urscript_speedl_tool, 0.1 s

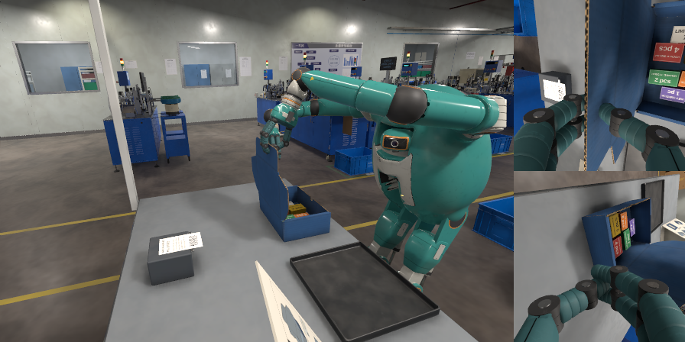R 76 336 1147, 6 66 -75, 5 -75 -66, 0, tips 0 2 141, 12 0 144, -12 0 144. L 33 218 830, -45 88 -14, 85 47 25, 0, tips 0 7 144, 12 -8 146, -12 -7 147. Base. Camera 1304, -1 33 94, 100 3 0

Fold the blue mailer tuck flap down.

speedl(in_tool([0.000, 0.000, 0.000, 0.00, 0.00, 0.00]), a=5) # right
rq_move(255) # right
set_thumb([0.000, 0.000, 0.000]) # right
set_index([0.000, 0.000, 0.000]) # right
set_middle([0.000, 0.000, 0.000]) # right
speedl(in_tool([-0.001, 0.026, -0.015, 0.47, 0.00, 0.00]), a=5) # left
rq_move(255) # left
set_thumb([0.000, 0.000, 0.000]) # left
set_index([0.000, 0.000, 0.000]) # left
set_middle([0.000, 0.000, 0.000]) # left
set_base([0.000, 0.000, 0.00])
